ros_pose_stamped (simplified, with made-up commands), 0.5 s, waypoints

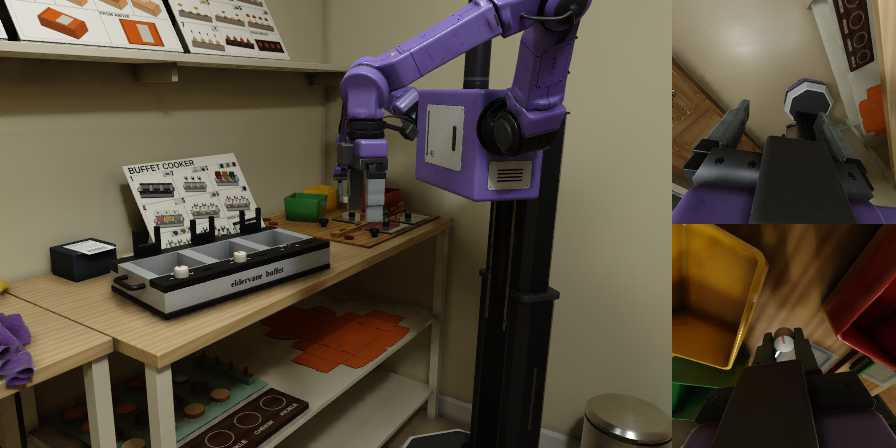R 152 -755 69, 0 -1 -100, -99 16 0, 29. L 441 339 271, 0 0 -100, 0 -100 0, 94. Base. Camera 739 1235 472, -26 -94 -24, -96 26 1
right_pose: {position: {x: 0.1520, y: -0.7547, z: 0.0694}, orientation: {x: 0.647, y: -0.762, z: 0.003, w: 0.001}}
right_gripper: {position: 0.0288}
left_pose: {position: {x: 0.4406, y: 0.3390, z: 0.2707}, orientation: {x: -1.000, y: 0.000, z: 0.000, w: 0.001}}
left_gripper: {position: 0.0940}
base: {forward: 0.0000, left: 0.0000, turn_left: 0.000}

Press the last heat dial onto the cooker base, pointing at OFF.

right_pose: {position: {x: 0.2416, y: -0.6548, z: 0.1294}, orientation: {x: 0.695, y: -0.719, z: 0.001, w: -0.002}}
right_gripper: {position: 0.0000}
left_pose: {position: {x: 0.4415, y: 0.3402, z: 0.2705}, orientation: {x: -1.000, y: 0.000, z: 0.000, w: 0.000}}
base: {forward: 0.0003, left: 0.0000, turn_left: 0.000}
